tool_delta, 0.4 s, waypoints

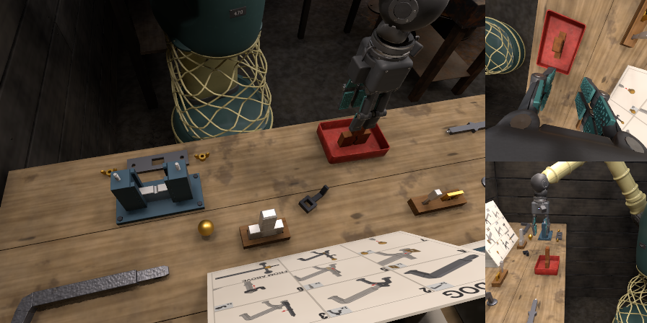R 238 453 416, 0 100 0, 21 0 -98, 48. Base. Camera 629, 1 84 54, 100 -1 0

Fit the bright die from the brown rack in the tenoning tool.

R380584501500500500500 B500500500
